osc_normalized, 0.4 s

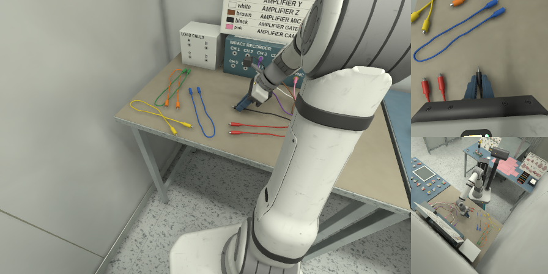R 514 -83 15, 22 46 -86, 90 -43 0, 11. Base. Head -10 49. Camera -1 137 475, 64 -11 -76, -17 -98 0

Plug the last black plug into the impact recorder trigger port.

[-0.023, -0.096, 0.314, 0.001, -0.011, -0.096, 1.00, 0.000, 0.000, 0.000, 0.000, 0.000]
